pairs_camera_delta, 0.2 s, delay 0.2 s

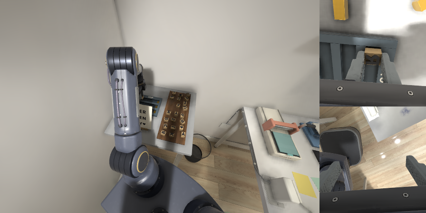R 530 200 159, 0 62 79, 81 46 -36, 110. L -138 -79 867, 0 62 79, 24 -76 60, 27. Base. Head 36 52. Camera 1483, 0 -62 -79

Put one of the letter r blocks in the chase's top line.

R: position x=+0 y=+0 z=+0 rotation rx=+0.1 ry=+0.0 rz=+0.0 | L: position x=-1 y=+1 z=+2 rotation rx=+0.0 ry=+0.3 rz=+0.4 grip=-5 | base forward=+0 left=+0 turn_left=+0.0 | head pan=-0.1 tilt=+0.0
